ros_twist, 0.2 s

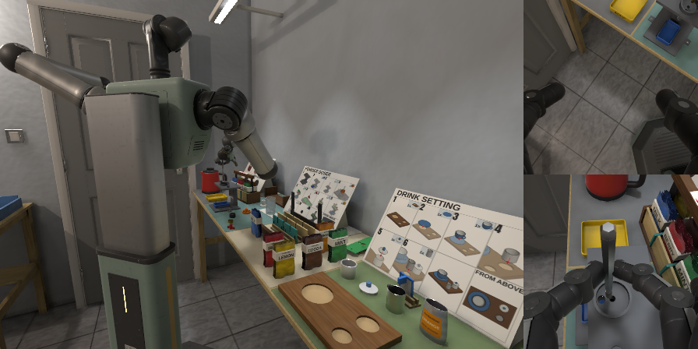R 666 104 1081, 62 51 -60, 68 -73 8, 2, tips 0 -13 144, 23 79 145, 0 7 146, -23 79 145. L 413 421 1251, 62 -17 -77, -26 -97 0, 77, tips 0 48 145, 23 -102 129, 0 -46 146, -23 -102 129. Base. Camera -671 -604 1296, 93 32 -19, 33 -95 -1

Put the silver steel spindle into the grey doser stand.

right_twist: {linear: {x: 0.009, y: -0.004, z: -0.047}, angular: {x: 0.00, y: 0.00, z: 0.00}}
right_gripper: {position: 0.000}
right_thumb: {thumb_x: 0.000, thumb_y: 0.000, thumb_z: 0.000}
right_index: {index_x: 0.000, index_y: 0.000, index_z: 0.000}
right_middle: {middle_x: 0.000, middle_y: 0.000, middle_z: 0.000}
right_ring: {ring_x: 0.000, ring_y: 0.000, ring_z: 0.000}
left_twist: {linear: {x: 0.000, y: 0.000, z: 0.000}, angular: {x: 0.00, y: 0.00, z: 0.00}}
left_gripper: {position: 0.078}
left_thumb: {thumb_x: 0.000, thumb_y: 0.000, thumb_z: 0.000}
left_index: {index_x: 0.000, index_y: 0.000, index_z: 0.000}
left_middle: {middle_x: 0.000, middle_y: 0.000, middle_z: 0.000}
left_ring: {ring_x: 0.000, ring_y: 0.000, ring_z: 0.000}
cmd_vel: {linear: {x: 0.000, y: 0.000}, angular: {z: 0.00}}
